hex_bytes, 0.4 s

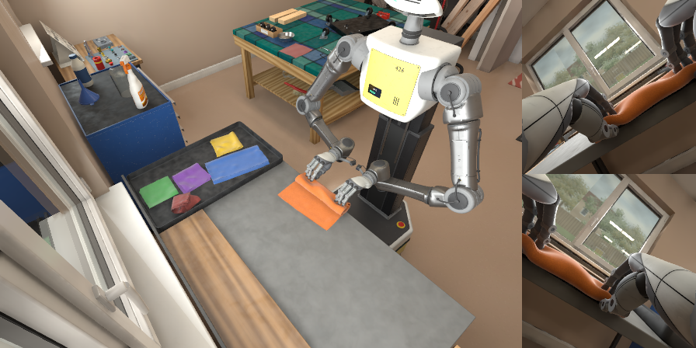R 168 1035 964, -61 65 -46, -52 -76 -39, 15, tips 15 32 135, 25 64 137, 6 63 136, -11 62 132. L 270 1037 827, -61 65 -45, 52 76 39, 16, tips 16 -33 135, 25 -65 137, 7 -66 137, -11 -65 132. Base. Camera 1061, -5 72 70, 100 7 0

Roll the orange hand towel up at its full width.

7FF82E7DF8D7806801FFF8007EE8007FE82B7F88027AD7FA8007B17F67F57E47DA721803802FFF80280A7FE7FC80F8078048517FA8008467FD800800800
